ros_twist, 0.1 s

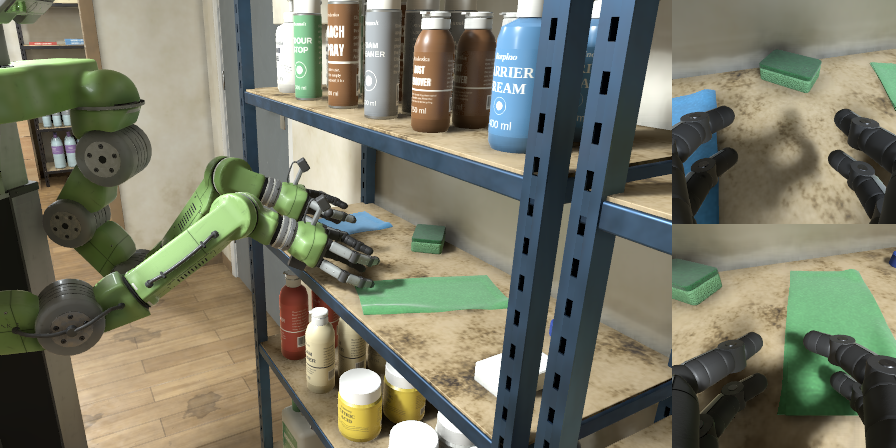R 589 220 39, 81 41 -42, 46 -89 2, 30, tips 18 -23 146, 18 23 147, -18 46 147, -18 -22 146. L 501 361 69, 81 42 -41, 46 -89 0, 75, tips 18 45 146, 18 -46 147, -18 -46 146, -18 45 147. Camera 818 -678 452, -28 90 -34, 95 30 0

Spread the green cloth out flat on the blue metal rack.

right_twist: {linear: {x: 0.017, y: -0.038, z: 0.001}, angular: {x: 0.00, y: 0.00, z: 0.12}}
right_gripper: {position: 0.030}
right_thumb: {thumb_x: 0.000, thumb_y: 0.000, thumb_z: 0.000}
right_index: {index_x: 0.000, index_y: 0.000, index_z: 0.000}
right_middle: {middle_x: 0.000, middle_y: -0.039, middle_z: 0.000}
right_ring: {ring_x: 0.000, ring_y: 0.000, ring_z: 0.000}
left_twist: {linear: {x: 0.000, y: 0.000, z: 0.000}, angular: {x: 0.00, y: 0.00, z: 0.00}}
left_gripper: {position: 0.075}
left_thumb: {thumb_x: 0.000, thumb_y: 0.000, thumb_z: 0.000}
left_index: {index_x: 0.000, index_y: 0.000, index_z: 0.000}
left_middle: {middle_x: 0.000, middle_y: 0.000, middle_z: 0.000}
left_ring: {ring_x: 0.000, ring_y: 0.000, ring_z: 0.000}
